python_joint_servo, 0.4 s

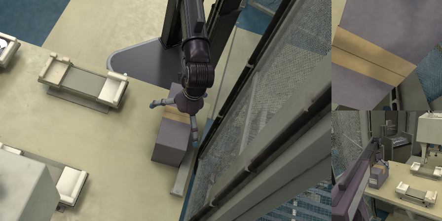R joints -65 126 151 0 -90 -74, 353 649 149, 0 0 -100, -76 65 0, 142, tips 0 -109 127, 95 55 129, -95 55 129. Torso joints 811. Camera 794 1042 1190, -33 -37 -87, -87 47 14
arm.servo_j([-1.134, 0.126, 0.151, 0.002, -1.572, -1.298])
arm.gripper.move(0.142)
arm.move_thumb(0.000, -0.109, 0.127)
arm.move_index(0.095, 0.055, 0.129)
arm.move_middle(-0.095, 0.055, 0.129)
torso.move(0.811)

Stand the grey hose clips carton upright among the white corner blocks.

arm.servo_j([-1.127, 0.128, 0.153, 0.002, -1.573, -1.296])
arm.move_thumb(0.000, -0.099, 0.136)
arm.move_index(0.086, 0.049, 0.136)
arm.move_middle(-0.086, 0.049, 0.136)
